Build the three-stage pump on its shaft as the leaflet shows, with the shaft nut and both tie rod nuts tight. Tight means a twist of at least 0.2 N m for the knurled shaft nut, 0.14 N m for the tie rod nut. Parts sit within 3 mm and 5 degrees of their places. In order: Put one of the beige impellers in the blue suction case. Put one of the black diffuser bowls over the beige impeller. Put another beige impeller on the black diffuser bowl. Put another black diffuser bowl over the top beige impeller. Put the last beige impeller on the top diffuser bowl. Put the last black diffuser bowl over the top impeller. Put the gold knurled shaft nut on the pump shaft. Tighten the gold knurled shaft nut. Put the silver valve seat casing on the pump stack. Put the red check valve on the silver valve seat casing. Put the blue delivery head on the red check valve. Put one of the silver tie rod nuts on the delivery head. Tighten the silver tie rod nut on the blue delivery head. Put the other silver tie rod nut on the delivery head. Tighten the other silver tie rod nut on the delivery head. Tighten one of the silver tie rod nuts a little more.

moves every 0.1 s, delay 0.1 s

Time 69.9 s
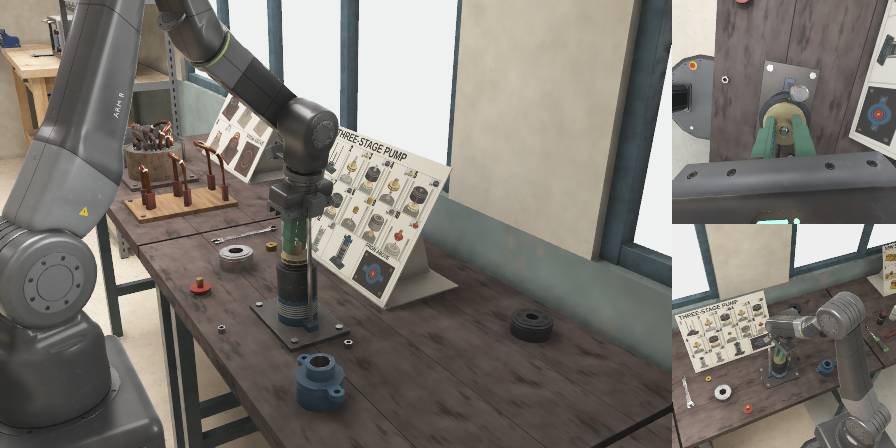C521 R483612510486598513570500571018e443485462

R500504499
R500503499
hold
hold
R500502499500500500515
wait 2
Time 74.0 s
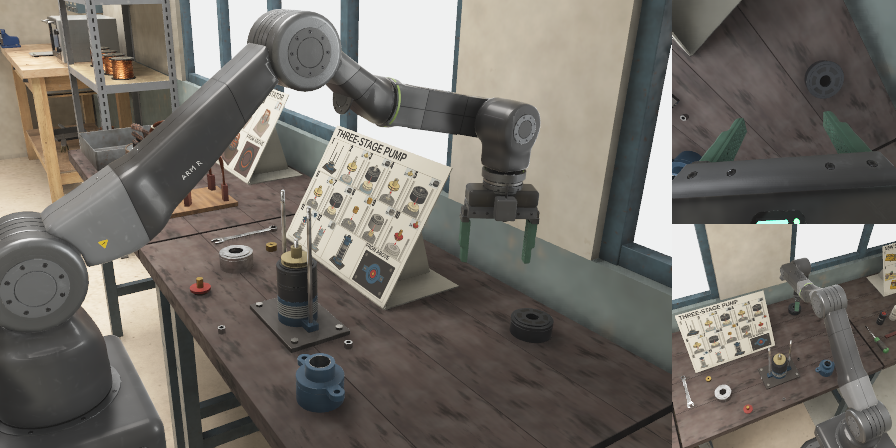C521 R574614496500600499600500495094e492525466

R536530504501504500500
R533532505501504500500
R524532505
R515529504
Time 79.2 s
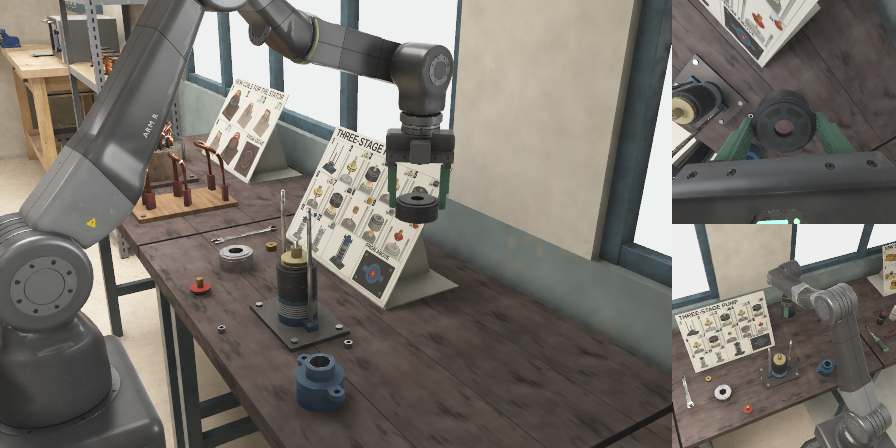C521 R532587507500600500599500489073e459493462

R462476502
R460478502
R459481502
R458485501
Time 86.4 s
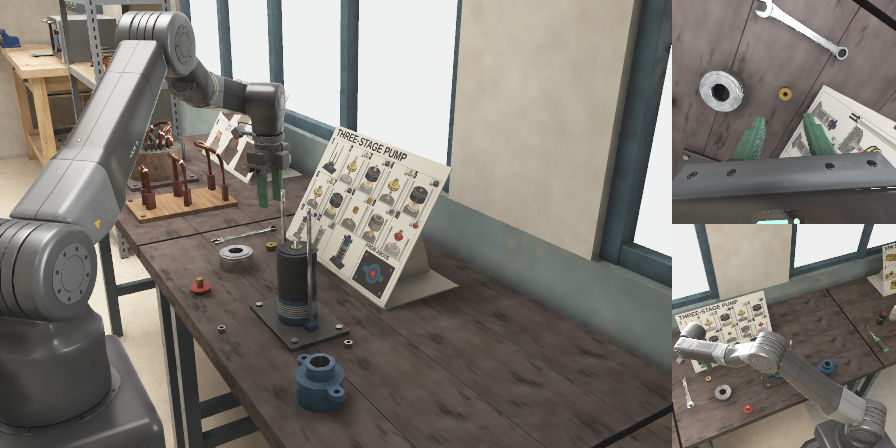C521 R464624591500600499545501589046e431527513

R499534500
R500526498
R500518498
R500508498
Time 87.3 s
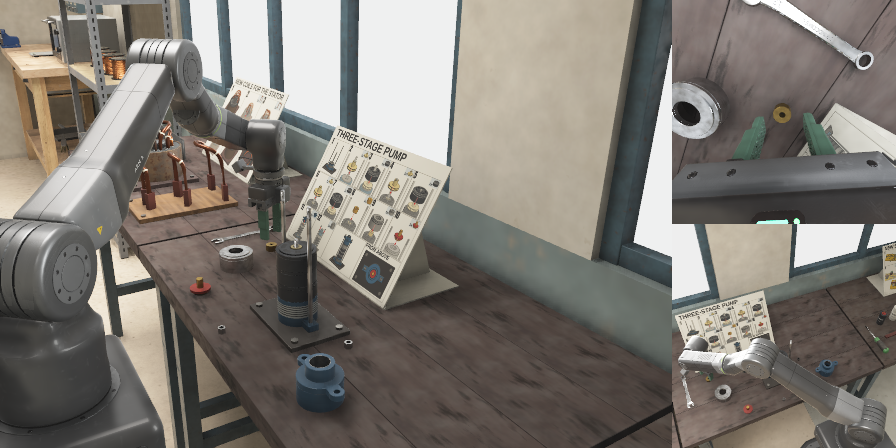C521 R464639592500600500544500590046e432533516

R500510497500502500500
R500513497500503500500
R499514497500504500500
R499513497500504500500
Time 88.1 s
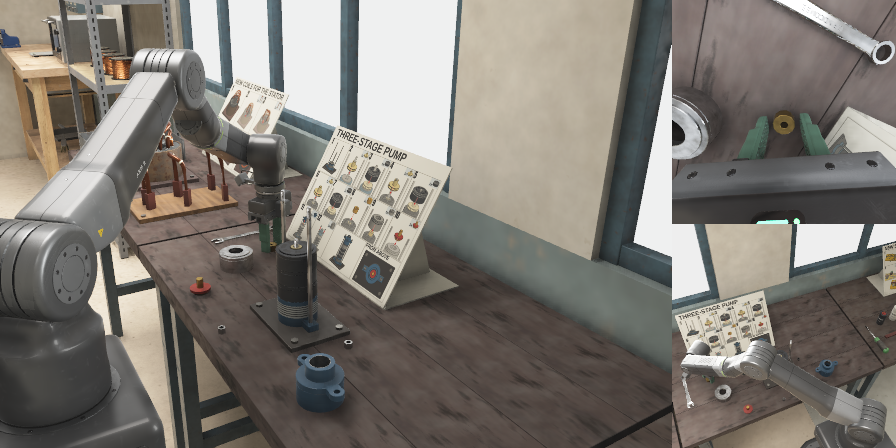C521 R464647591500600500550500587038e432537518

hold
hold
hold
hold
hold
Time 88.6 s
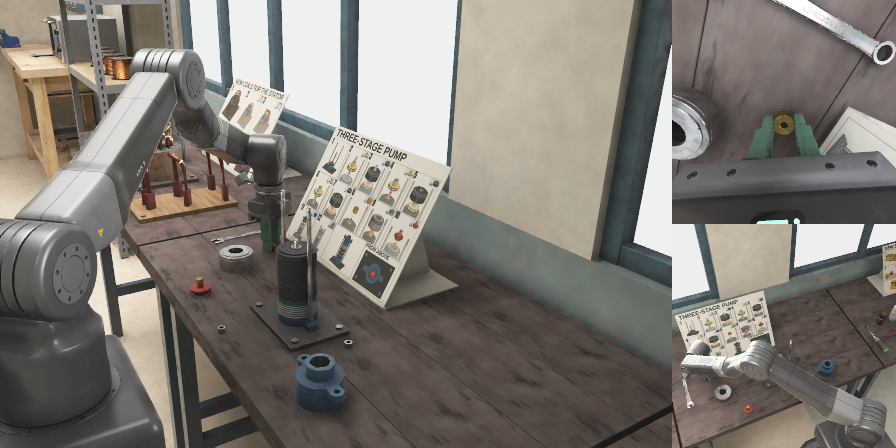C521 R464647591500600500550501587024e432537518

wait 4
R500499499
hold
R499499498
hold
hold
R500492498
R500482498
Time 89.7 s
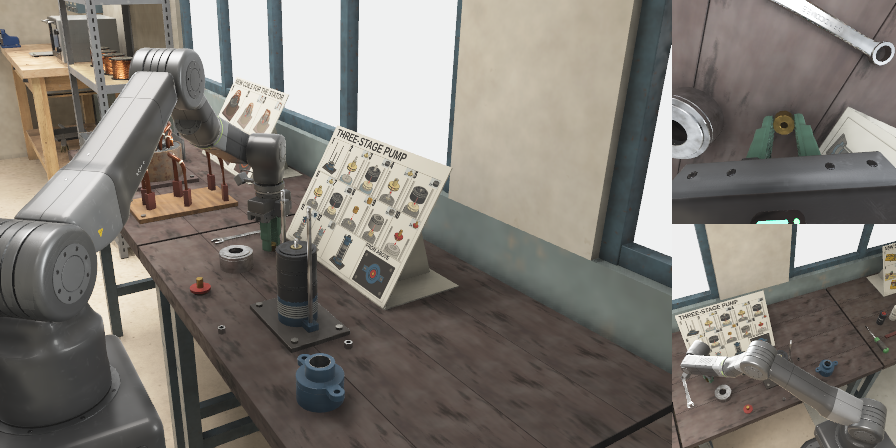C521 R464646591500600499550501587024e432536517

R499472498
R499466498
R499459497
R501455494500498500500
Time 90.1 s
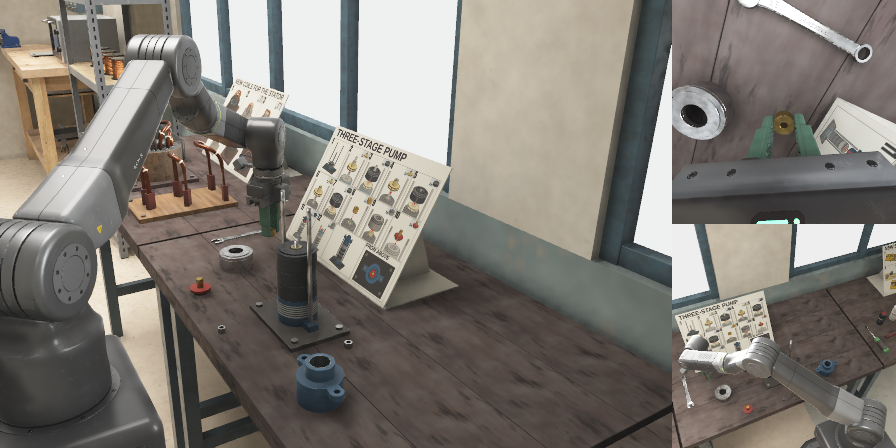C521 R463633591500600500550500587024e431528513

R503455488500495500500
R505458482500492500500
R507462475500489500500
R508465470500486500500
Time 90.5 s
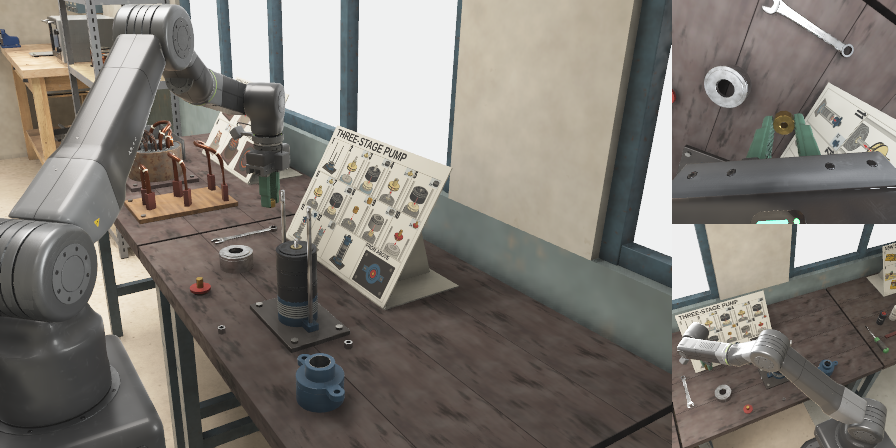C521 R465614585500600500541500591024e431514504

R508467467500485500500
R508469466500484500500
R508470465500484500500
R509470465499484500500
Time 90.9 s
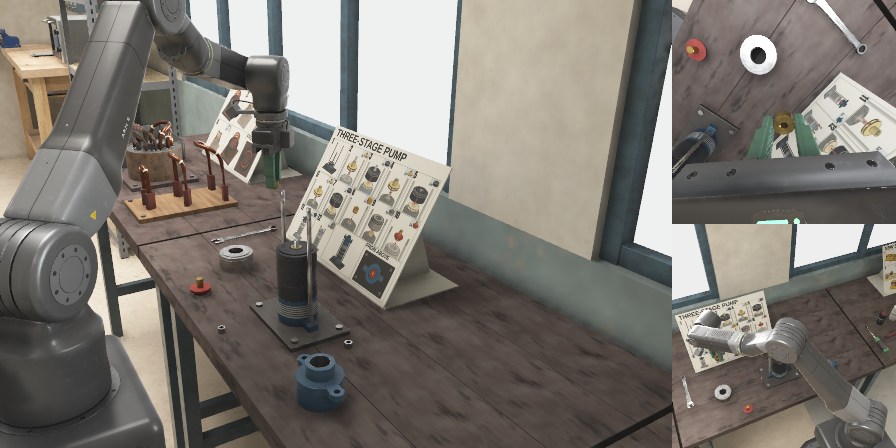C521 R469599571500600500519500598024e431500491

R509471465499483500500
R510473463500483500500
R510476460500483500500
R510480457500483500500
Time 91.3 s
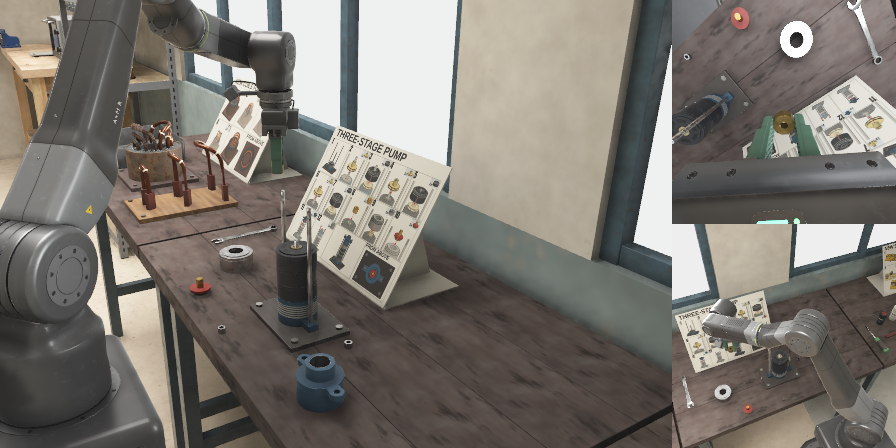C521 R473587555500600500493500600024e431490477

R510486456499483500500
R511490455499483500500
R511495455500483500500
R511498454500483500500
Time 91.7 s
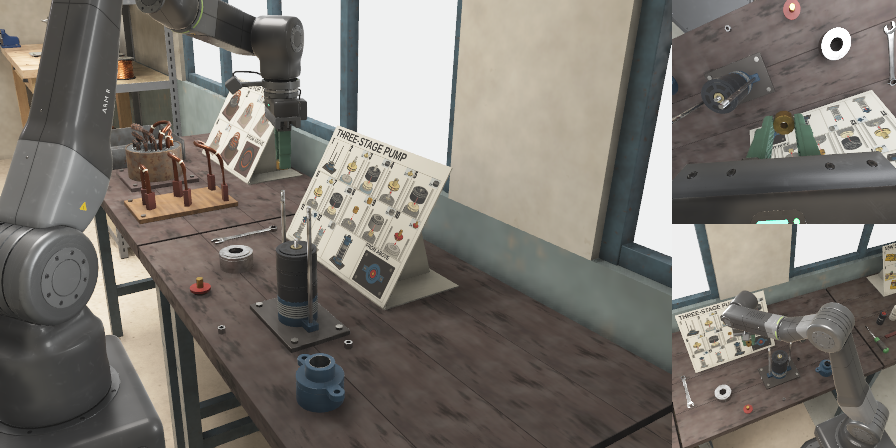C521 R478581536500600500467500594024e430482463

R510500454500483500500
R510502455500483500500
R509509458499485500500
R508517465499488499500
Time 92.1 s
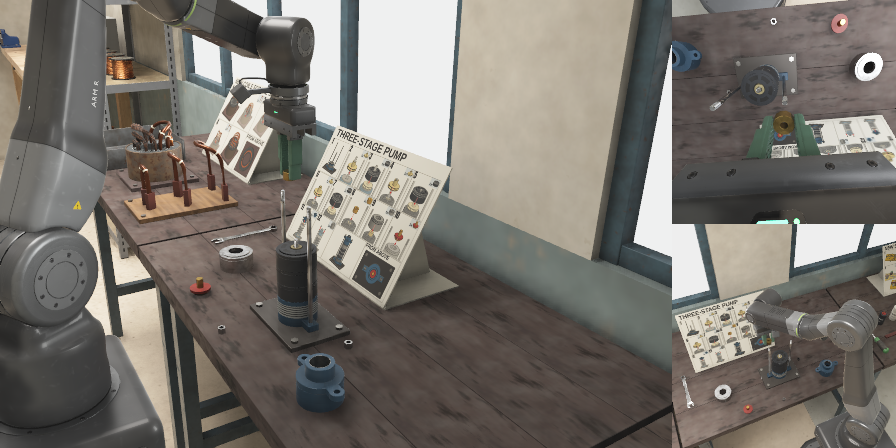C521 R482581517500600500443499582024e429478453

R506524479500493499500
R502528492500497500500
R500525498
R500517499
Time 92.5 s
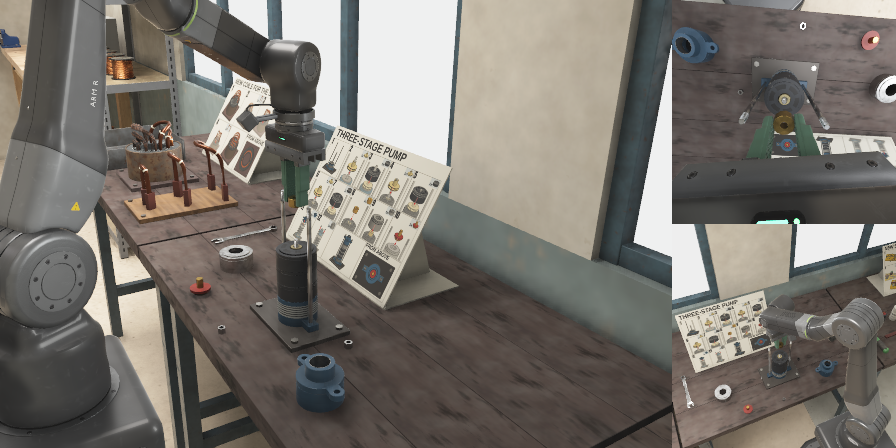C521 R484592509500600500436500577024e432480455

R500508498
hold
hold
R499504499
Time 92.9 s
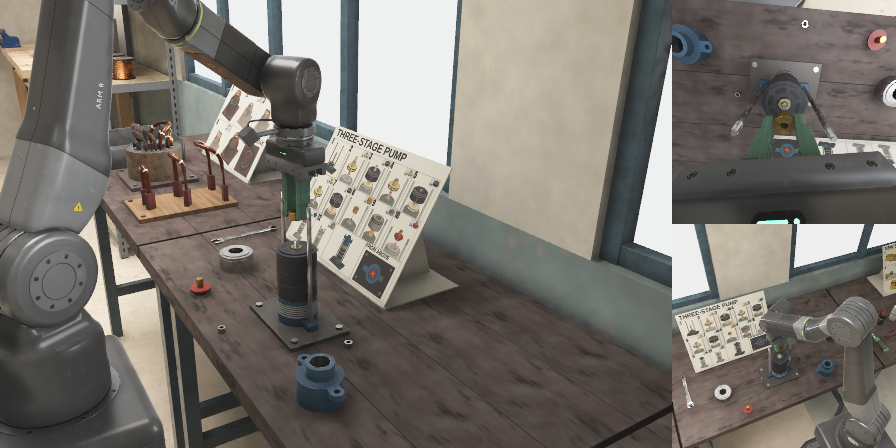C521 R484595509500600500436500577024e433480456

R499509499
R499512498
R500513498
R500512499
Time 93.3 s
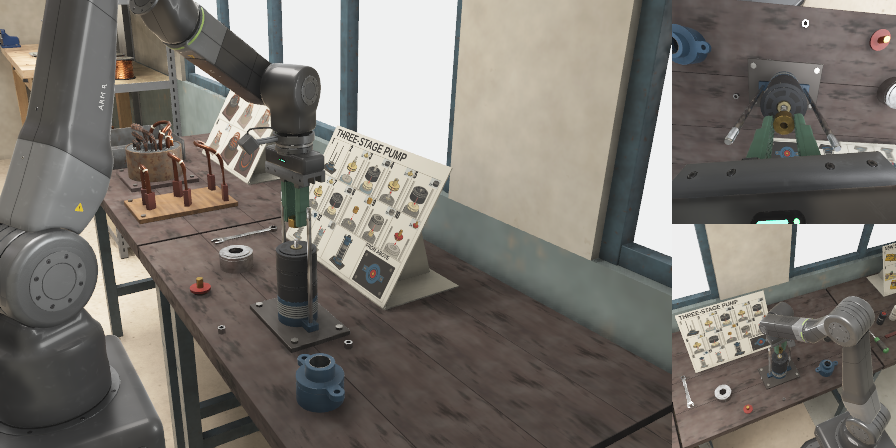C521 R484600509500600500436500577024e434481458

R500511499
R500509498
R500507498
R500505499
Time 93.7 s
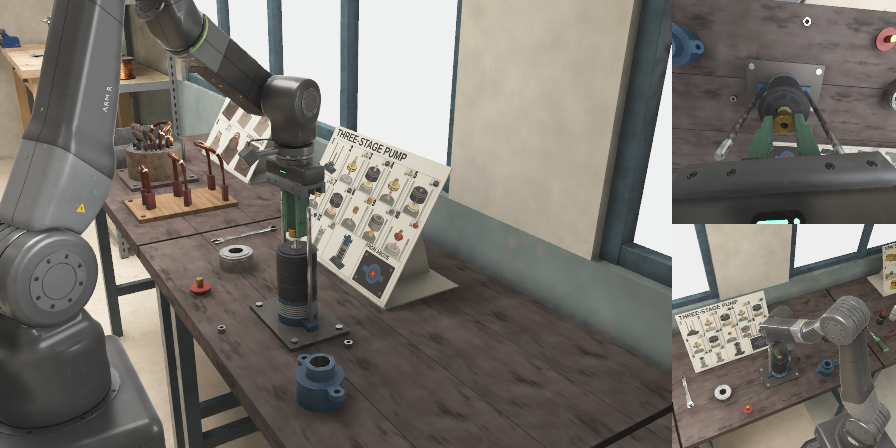C521 R484604509500600500436500577024e436482460

R500504499
R499503499
R499502498
R500502498
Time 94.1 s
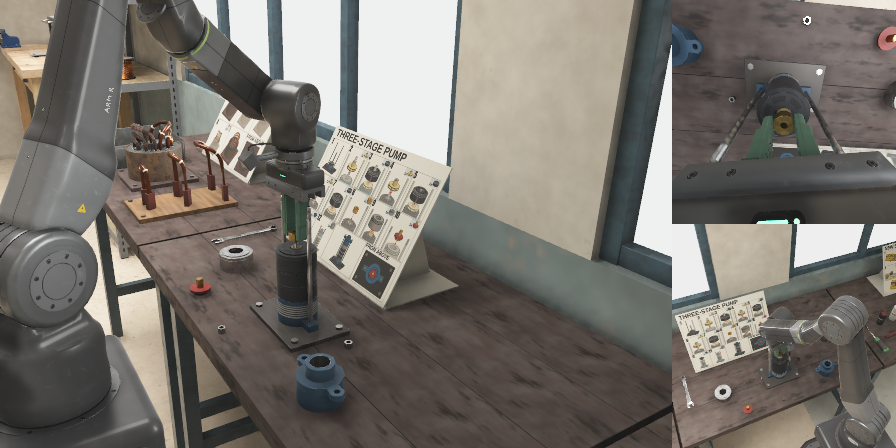C521 R484605509500600500436500577024e436483461

hold
hold
hold
R500501499500523500500
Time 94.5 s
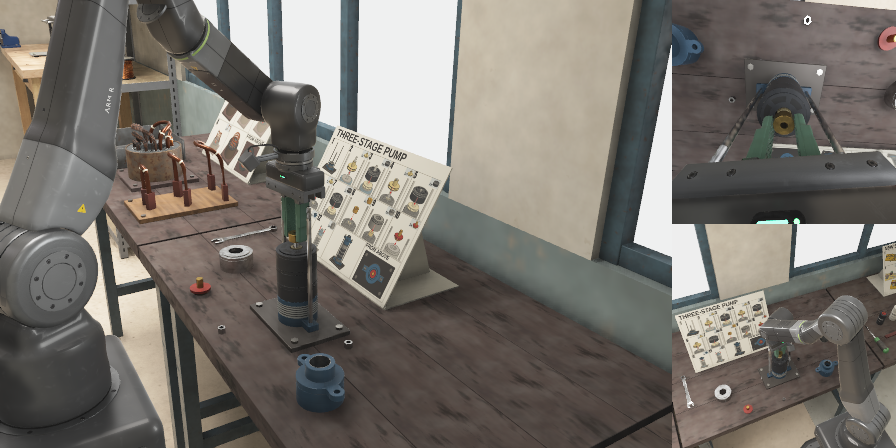C521 R484605509500600500436500577024e436483461

R500501498500546500500
R500501498500553500500
R500500498500553500500
R500500499500553500500
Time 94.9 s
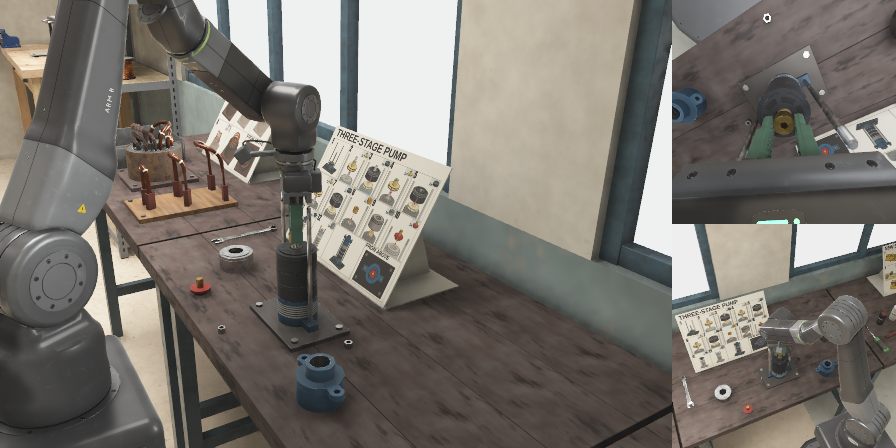C521 R484606509500600500506500600024e436483461

R500500499500553500500
R500501498500553500500
R500501498500553500500
R500500499500553500500
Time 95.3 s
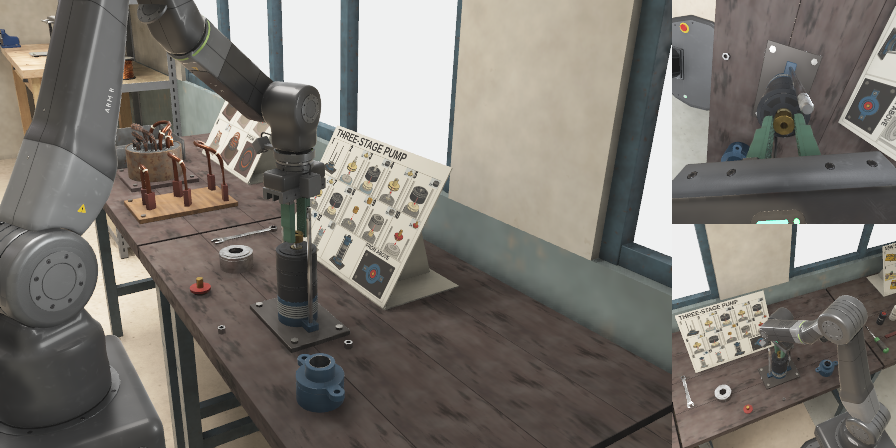C521 R484606509500600500577500564024e436483461

R499500499500553500500
R499500498500553500500
R499501498500553500500
R500501499500554500500
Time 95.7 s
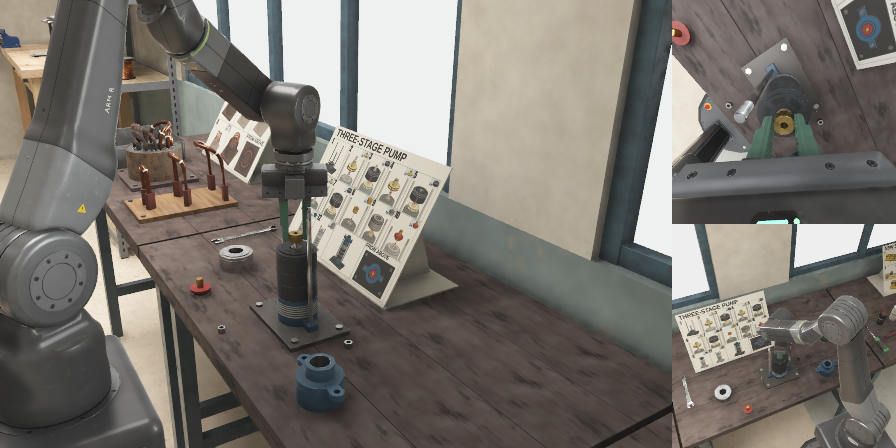C521 R484606509500600500599500487024e436483461

R500500499500554500500
R500500499500553500500
R499501498500553500500
R499501499500553500500
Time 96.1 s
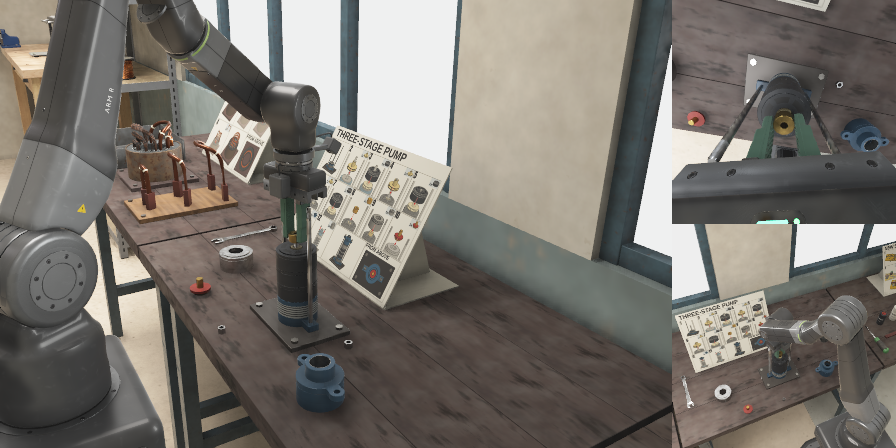C521 R484606509500600500558500418024e436483461

R500500499501553500500
R500500499501553500500
R500500498500553500500
R500501499500554500500
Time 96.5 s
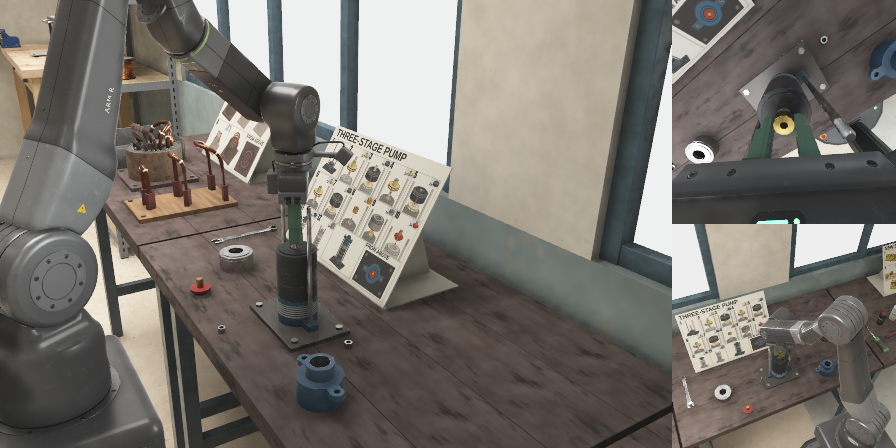C521 R484606509500600500480500402024e436483461

R500501499500554500500
R500500499500553500500
R500500499500553500500
R500501499500553500500
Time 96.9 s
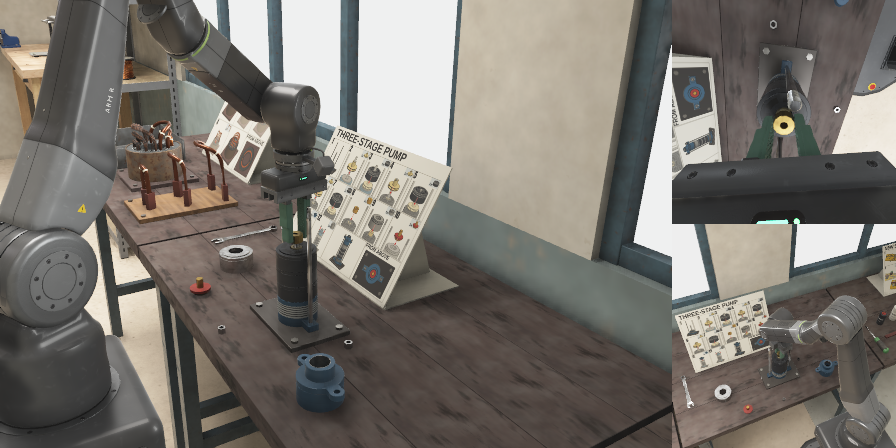C521 R484606509500600500414500449024e436483461

R500501498500553500500
R500500498500553499500
R500500498500550500500
R500500499500531500500
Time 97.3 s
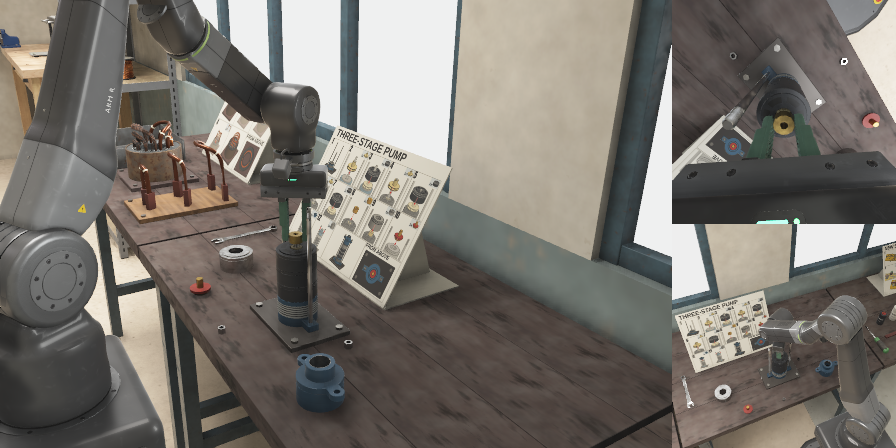C521 R484606509500600500403500526024e436483461

hold
hold
hold
R500501498500501500515
R500501498500501500509
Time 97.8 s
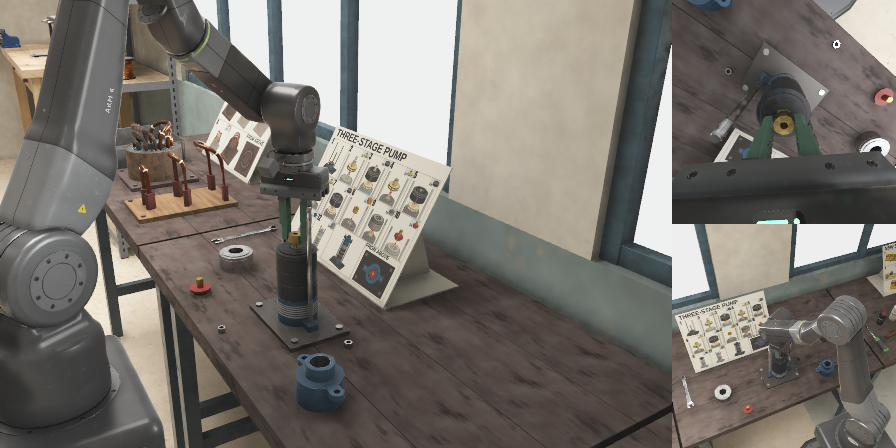C521 R484606509500600500406500534024e436483461

hold
R500500499
hold
hold
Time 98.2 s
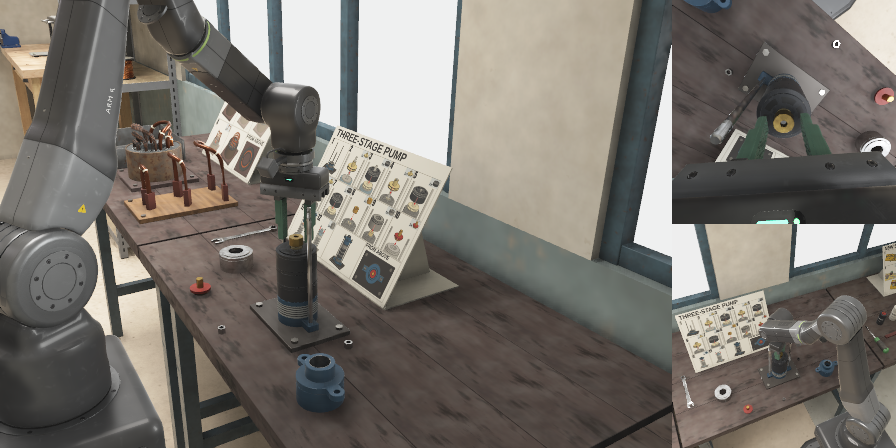C521 R484606509500600499406500535033e436483461

hold
hold
R500501499501477500500
R500500499501454500500
R500500498500447500500
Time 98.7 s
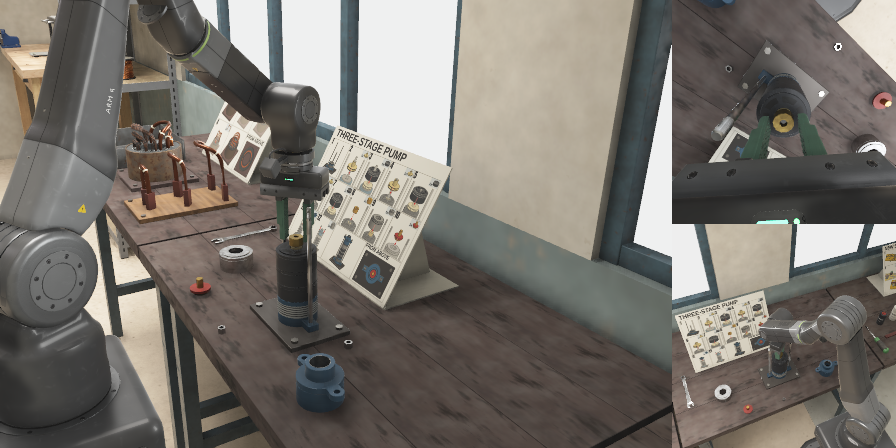C521 R484606509500600500401500511033e436483461

R500501498500447500500
R500501498500447500500
R500500498500447500500
R500500499500446500500
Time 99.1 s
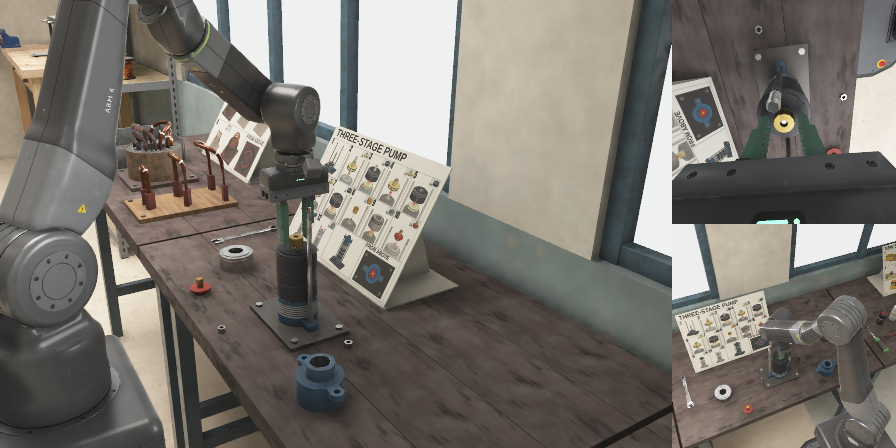C521 R484606509500600500424500435033e436483461

R500501499500446500500
R500501499500447500500
R500500498500447500500
R500500498500447500500
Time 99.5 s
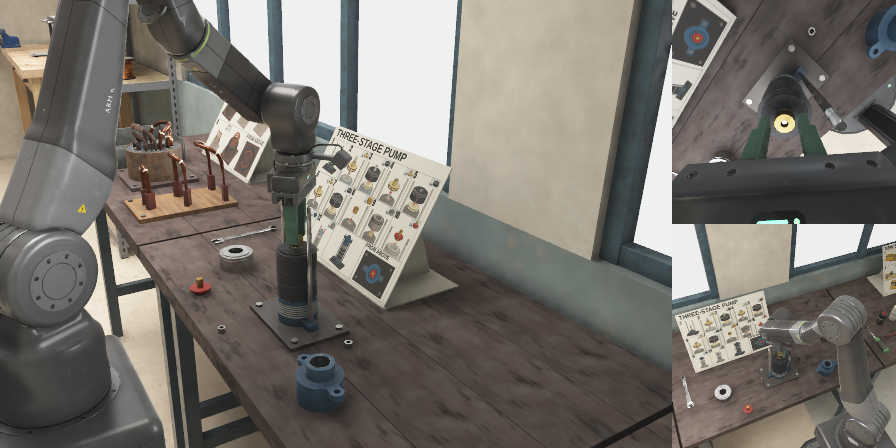C521 R484606509500600500496500400033e436483461

R500501499500447500500
R500501499500447500500
R499500499500446500500
R499500498500446500500
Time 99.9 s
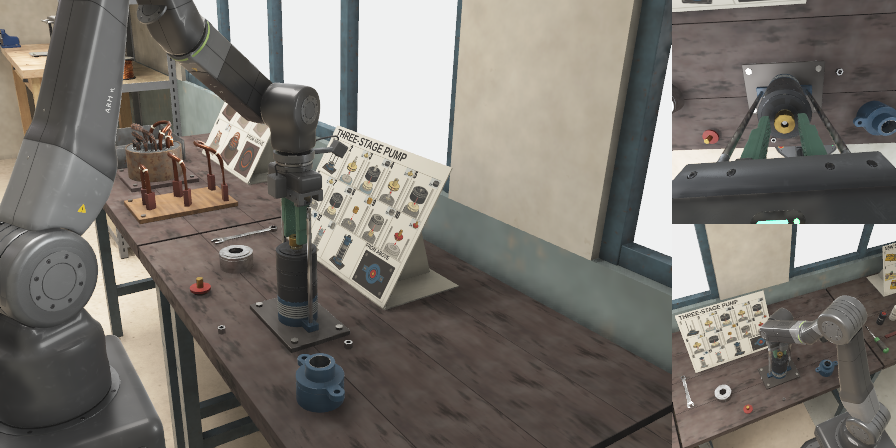C521 R484606509500600500571500429033e436483461

R500500498500447500500
R500500499500447500500
R500501499500447500500
R500501499500447500500
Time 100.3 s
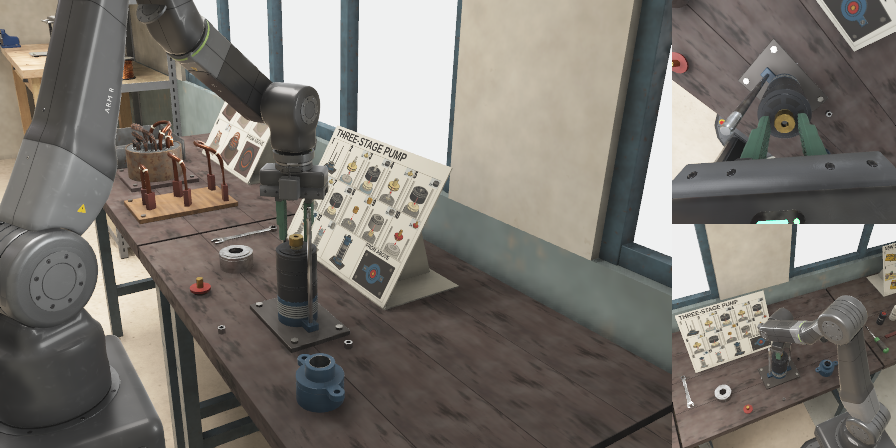C521 R484606509500600500600500504033e436483461

R501500498500447500500
R500500498500446500500
R500501499500446500500
R500501499500447500500
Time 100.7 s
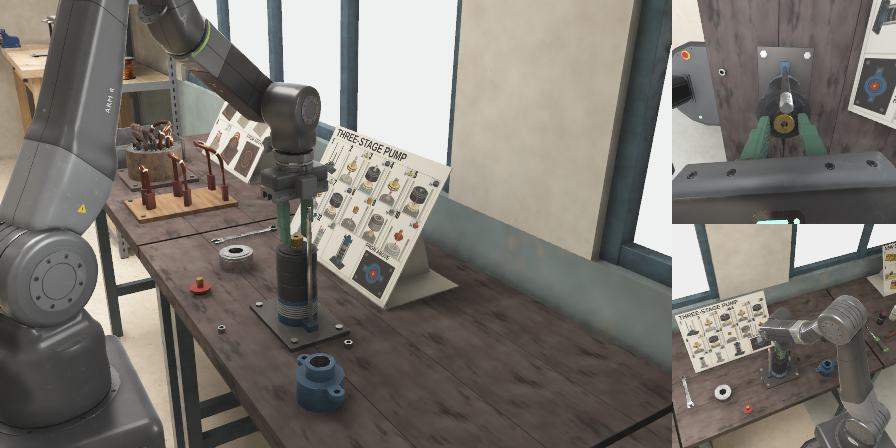C521 R484606509500600500565500576033e436483461

R500501498500447500500
R500500498501447500500
R500500498501447500500
R500500498500447500500
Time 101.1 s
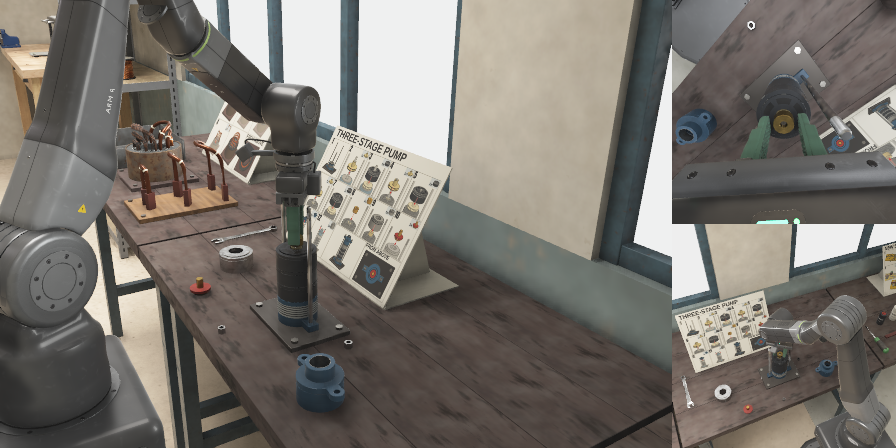C521 R484606509500600500489500599033e436483461

R500501499500450500500
R500501499500469500500
hold
hold
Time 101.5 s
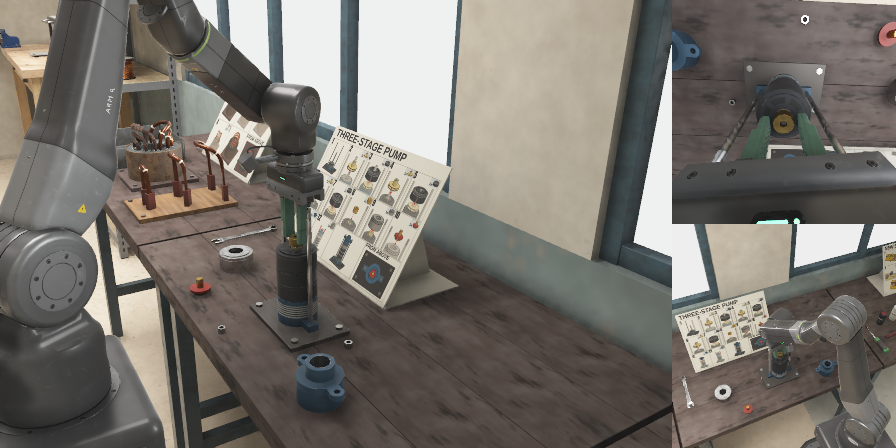C521 R484606509500600499436500577033e436483461

R500500499501500500500
hold
R500500498500500500500
R500501498
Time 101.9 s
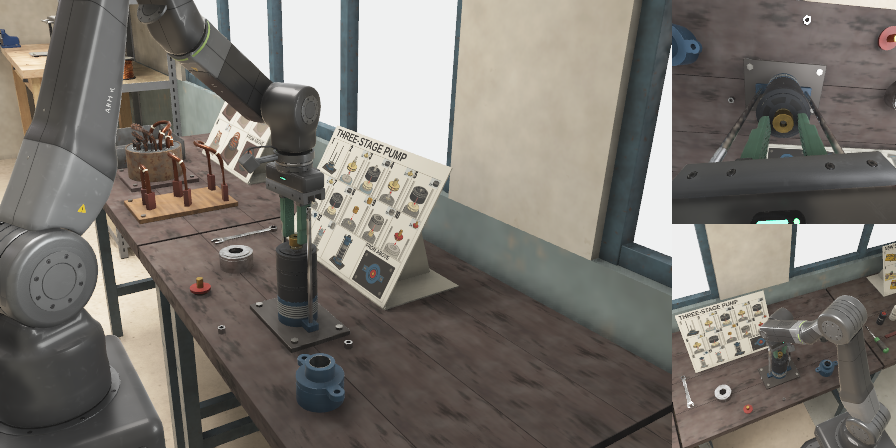C521 R484606509500600500436500577033e436483461

R500503498
R500504498500500500467
R500503498
hold
hold
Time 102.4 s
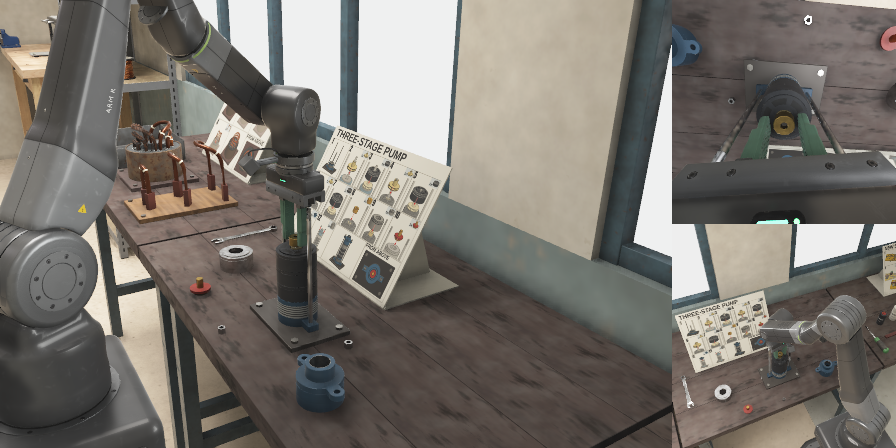C521 R484607509500600500436500577026e437483462

hold
hold
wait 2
R500500499500523500500
R500500499500546500500
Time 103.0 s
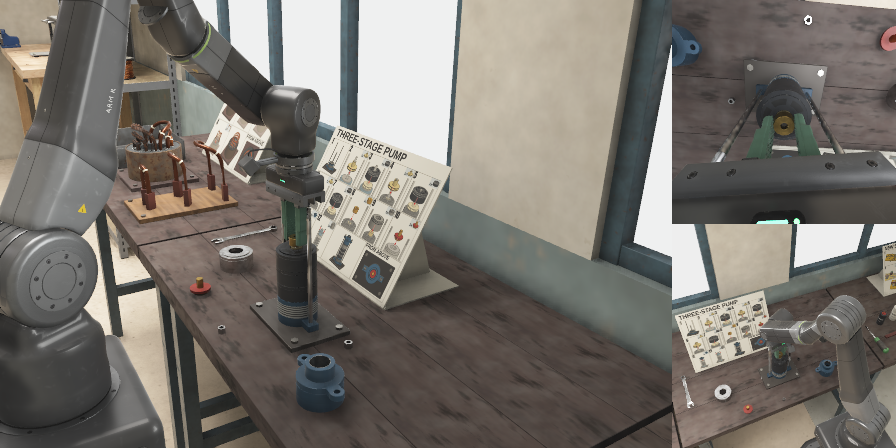C521 R484607509500600500448500585024e437483462

R500500498500553500500
R500500498500553500500
R500500498500553500500
R500500498500553500500
